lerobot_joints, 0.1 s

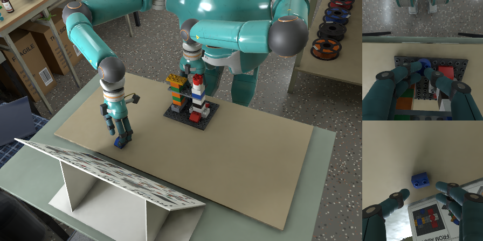R joints 111 60 -79 94 81 -79 -4, 607 -170 53, 26 -5 -97, 42 90 7, 45, tips 0 -32 146, 12 30 147, -12 31 147. L joints 129 40 -88 125 94 -75 16, 339 -13 56, 7 -1 -100, 12 99 -1, 4, tips 0 11 145, 12 -10 146, -12 -10 146. Torso joints 377. Base. Camera 1056 305 784, -59 -31 -75, -38 92 -8
{"right_j1.pos": 111.1, "right_j2.pos": 60.4, "right_j3.pos": -79.2, "right_j4.pos": 94.5, "right_j5.pos": 80.7, "right_j6.pos": -79.3, "right_j7.pos": -3.8, "right_grip.pos": 36, "right_thumb_x.pos": 0.0, "right_thumb_y.pos": -31.7, "right_thumb_z.pos": 145.7, "right_index_x.pos": 11.5, "right_index_y.pos": 30.5, "right_index_z.pos": 146.5, "right_middle_x.pos": -11.5, "right_middle_y.pos": 30.8, "right_middle_z.pos": 146.6, "left_j1.pos": 128.9, "left_j2.pos": 40.1, "left_j3.pos": -88.1, "left_j4.pos": 125.4, "left_j5.pos": 93.9, "left_j6.pos": -75.1, "left_j7.pos": 15.5, "left_grip.pos": 3, "left_thumb_x.pos": 0.0, "left_thumb_y.pos": 11.1, "left_thumb_z.pos": 145.4, "left_index_x.pos": 11.5, "left_index_y.pos": -9.6, "left_index_z.pos": 146.0, "left_middle_x.pos": -11.5, "left_middle_y.pos": -9.8, "left_middle_z.pos": 146.4, "t1.pos": 376.9, "forward.pos": 0.0, "left.pos": 0.0, "turn_left.pos": 0.0}

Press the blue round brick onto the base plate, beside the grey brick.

{"right_j1.pos": 111.2, "right_j2.pos": 60.3, "right_j3.pos": -79.2, "right_j4.pos": 94.3, "right_j5.pos": 80.8, "right_j6.pos": -79.3, "right_j7.pos": -3.9, "right_grip.pos": 36, "right_thumb_x.pos": 0.0, "right_thumb_y.pos": -31.8, "right_thumb_z.pos": 145.6, "right_index_x.pos": 11.5, "right_index_y.pos": 31.1, "right_index_z.pos": 146.5, "right_middle_x.pos": -11.5, "right_middle_y.pos": 30.6, "right_middle_z.pos": 146.5, "left_j1.pos": 128.4, "left_j2.pos": 39.9, "left_j3.pos": -88.7, "left_j4.pos": 125.4, "left_j5.pos": 93.3, "left_j6.pos": -75.1, "left_j7.pos": 15.7, "left_grip.pos": 4, "left_thumb_x.pos": 0.0, "left_thumb_y.pos": 11.4, "left_thumb_z.pos": 146.1, "left_index_x.pos": 11.5, "left_index_y.pos": -10.2, "left_index_z.pos": 146.7, "left_middle_x.pos": -11.5, "left_middle_y.pos": -10.2, "left_middle_z.pos": 146.8, "t1.pos": 376.7, "forward.pos": 0.2, "left.pos": 0.1, "turn_left.pos": 0.0}
